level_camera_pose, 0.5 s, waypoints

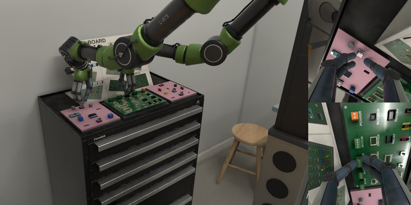R -111 539 1275, 3 100 -4, 63 -5 -77, 8, tips 0 -13 145, 12 12 146, -12 12 146. L -292 533 1148, -5 99 -12, 41 13 90, 17, tips 0 18 145, 12 -16 146, -12 -16 146. Base. Camera 593, 1 43 91, 100 -3 0
R472635569503600496563495423008t500500500i500500500m500500500 L427633537495599488541513590017t500500500i500500500m500500500 B500500500

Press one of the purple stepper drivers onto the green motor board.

R472636569504600495562493422000t500509497i500492497m500493497 L427637537495599488541513590018
